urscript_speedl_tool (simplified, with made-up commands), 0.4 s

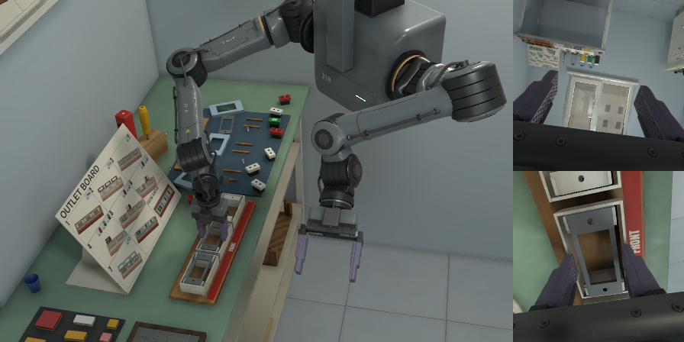R -213 1343 1423, 0 100 2, 96 0 -27, 54. L 66 983 921, -22 50 -84, 97 0 -25, 94. Base. Camera 1403, -4 62 78, 100 7 0

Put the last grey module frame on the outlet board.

right: speedl(in_tool([0.026, -0.007, -0.031, 0.00, 0.00, 0.00]), a=5)
right: rq_move(94)
left: speedl(in_tool([0.000, 0.000, 0.000, 0.00, 0.00, 0.00]), a=5)
left: rq_move(0)
set_base([0.000, 0.000, 0.000])
